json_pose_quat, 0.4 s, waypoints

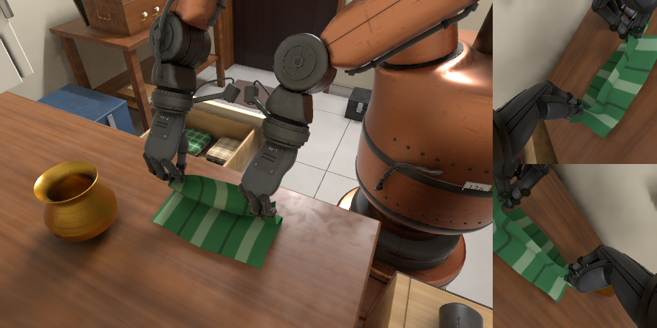R 469 -426 937, -11 1 -99, 99 7 -11, 0, tips 13 32 103, 18 41 105, 3 37 105, -11 38 102. L 464 -274 939, -13 2 -99, -98 13 13, 0, tips 10 -40 104, 19 -43 106, 3 -42 107, -10 -38 102. Camera 763 -144 1319, -66 -34 -67, -45 89 -1
{"right": {"position": [0.469, -0.426, 0.937], "rotation": [0.042, -0.682, -0.729, 0.035], "gripper": 0.000, "thumb": [0.013, 0.032, 0.103], "index": [0.018, 0.041, 0.105], "middle": [0.003, 0.037, 0.105], "ring": [-0.011, 0.038, 0.102]}, "left": {"position": [0.464, -0.274, 0.939], "rotation": [0.041, 0.657, -0.751, -0.049], "gripper": 0.000, "thumb": [0.010, -0.040, 0.104], "index": [0.019, -0.043, 0.106], "middle": [0.003, -0.042, 0.107], "ring": [-0.010, -0.038, 0.102]}}

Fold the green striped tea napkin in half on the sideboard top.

{"right": {"position": [0.495, -0.429, 0.896], "rotation": [0.063, -0.686, -0.722, 0.061], "thumb": [0.018, 0.066, 0.082], "index": [0.014, 0.017, 0.091], "middle": [0.005, 0.026, 0.098], "ring": [-0.011, 0.039, 0.102]}, "left": {"position": [0.491, -0.274, 0.897], "rotation": [0.065, 0.665, -0.741, -0.068], "thumb": [0.019, -0.079, 0.078], "index": [0.014, -0.018, 0.092], "middle": [0.004, -0.028, 0.098], "ring": [-0.010, -0.039, 0.102]}}
